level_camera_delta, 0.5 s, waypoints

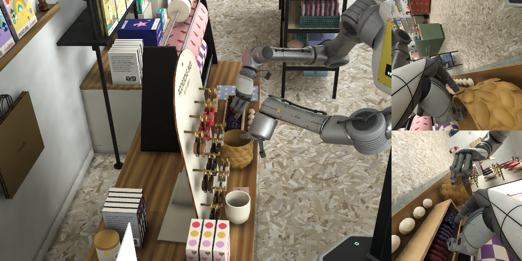R 100 1052 1642, -43 89 -13, -4 -16 -99, 21, tips 14 25 134, 16 77 136, 7 47 80, -11 43 71. L 131 1047 1483, -59 58 57, -77 -17 -62, 19, tips 15 -26 134, 17 -76 136, 7 -47 80, -11 -44 71. Camera 1140, -3 56 82, 100 6 0

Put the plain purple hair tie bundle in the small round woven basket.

R500508502494497501500t500499500i500500500m499500499r500501500 L500500500500500500489t501493500i500509500m500500500r499500500
